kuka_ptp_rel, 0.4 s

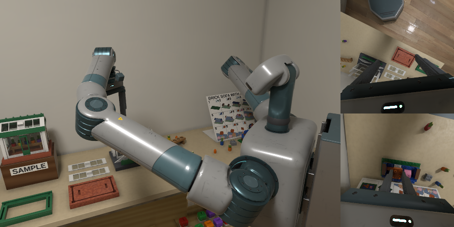R joints 120 32 105 90 -119 -61 -78, 301 -784 900, 0 1 -100, 54 84 0, 30. L joints 112 16 -83 68 105 -110 56, 668 82 1164, 0 0 -100, 0 100 0, 128. Torso joints 628. Base. Camera -84 763 1561, 53 -77 -35, -83 -55 -2

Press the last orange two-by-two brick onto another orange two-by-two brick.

R: PTP_REL {A1 -0.56, A2 0.35, A3 0.62, A4 -0.28, A5 0.34, A6 0.34, A7 0.00}
R: GRIP(0.0)
L: PTP_REL {A1 0.00, A2 -0.13, A3 -0.03, A4 -0.15, A5 -0.02, A6 -0.02, A7 -0.03}
